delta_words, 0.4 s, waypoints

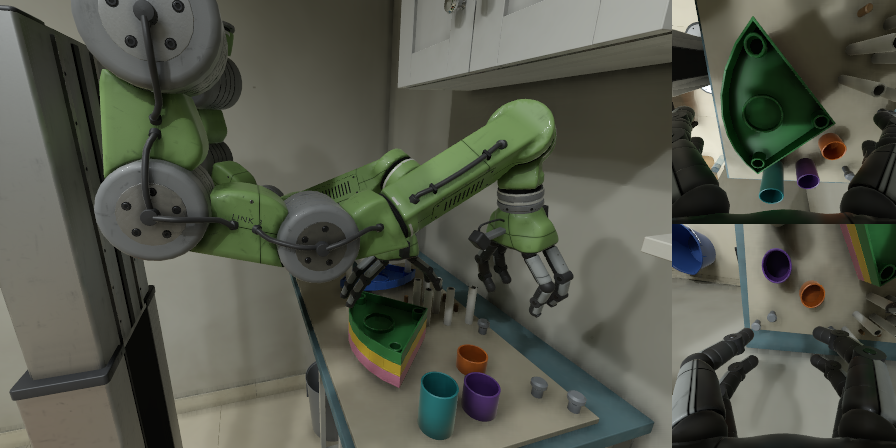R 297 264 483, 19 98 9, -40 0 91, 65, tips 18 -41 146, 18 40 146, -18 40 146, -18 -40 146. L 115 345 615, 1 100 1, 95 -1 31, 126, tips 19 98 129, 18 -98 131, -18 -99 131, -18 98 131. Base. Camera 478, 0 29 96, 100 0 0

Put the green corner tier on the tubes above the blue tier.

R right 0 open 1i500500500m500500500r500500500 L left 6 down 21 near 15 tipnear 1 cw 3t500500500i500499499m500500499r500500499 B500500500
